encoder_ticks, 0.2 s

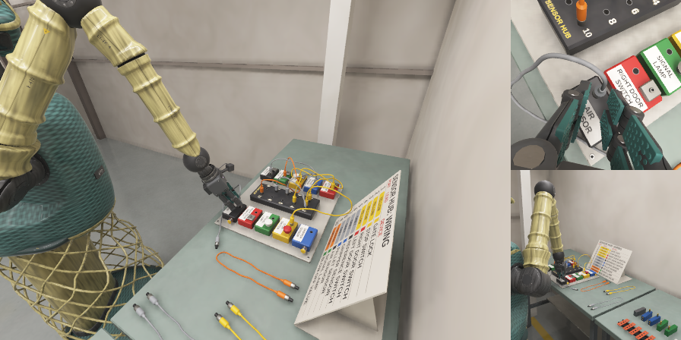R joints 145 -12 9 124 -18 8 23, 689 -72 934, 44 9 -89, 18 -98 -1, 25. Torso joints 635. Base. Camera 750 -790 1510, 3 85 -52, 100 -7 -5
3700,1916,2154,3461,1845,2137,2312,25,635,0,0,2048

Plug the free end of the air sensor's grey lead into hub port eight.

3732,1932,2165,3480,1842,2116,2310,25,636,0,0,2048
